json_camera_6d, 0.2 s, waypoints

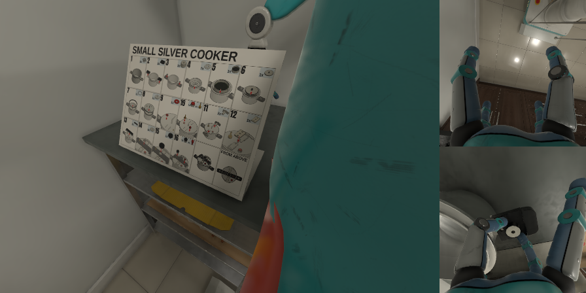R 110 -169 535, 0 79 61, 4 61 -79, 28, tips 0 -21 123, 96 0 109, 0 21 123, -96 0 109. L -342 241 -106, 0 79 61, 87 -31 40, 126, tips 0 73 123, 73 0 123, 0 -73 123, -73 0 123. Base. Head -60 38. Camera 291, 0 -79 -62
{"right": {"position": [0.110, -0.169, 0.535], "rotation": [0.999, -0.021, 0.030, 0.037, 0.614, -0.788], "gripper": 0.028, "thumb": [0.000, -0.021, 0.123], "index": [0.096, 0.000, 0.109], "middle": [0.000, 0.021, 0.123], "ring": [-0.096, 0.000, 0.109]}, "left": {"position": [-0.342, 0.241, -0.106], "rotation": [-0.500, -0.532, 0.683, 0.866, -0.306, 0.396], "gripper": 0.126, "thumb": [0.000, 0.073, 0.123], "index": [0.073, 0.000, 0.123], "middle": [0.000, -0.073, 0.123], "ring": [-0.073, 0.000, 0.123]}, "base": [0.000, 0.000, 0.000], "head": [-1.046, 0.662]}

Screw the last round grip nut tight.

{"right": {"position": [0.110, -0.168, 0.535], "rotation": [0.999, -0.021, 0.030, 0.037, 0.614, -0.789], "gripper": 0.018, "thumb": [0.000, -0.016, 0.123], "index": [0.096, 0.000, 0.109], "middle": [0.000, 0.015, 0.123], "ring": [-0.096, 0.000, 0.109]}, "left": {"position": [-0.343, 0.240, -0.106], "rotation": [-0.500, -0.532, 0.683, 0.866, -0.306, 0.396], "gripper": 0.126, "thumb": [0.000, 0.073, 0.123], "index": [0.073, 0.000, 0.123], "middle": [0.000, -0.073, 0.123], "ring": [-0.073, 0.000, 0.123]}, "base": [0.000, 0.000, 0.000], "head": [-1.044, 0.663]}
